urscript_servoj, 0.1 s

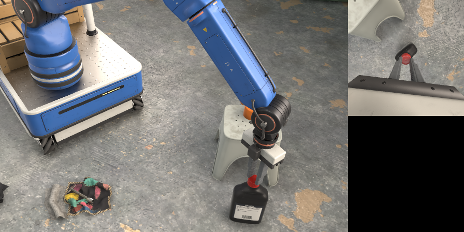R joints -19 62 74 0 44 112, 1118 224 238, 0 0 -100, 100 -5 0, 26. Camera 1515 -403 1130, -59 45 -67, 60 80 0
servoj([-0.3341, 1.0775, 1.2919, -0.0012, 0.7746, 1.9530])
rq_move(203)

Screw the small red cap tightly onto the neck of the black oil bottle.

servoj([-0.3336, 1.0982, 1.2954, -0.0019, 0.7539, 2.1280])
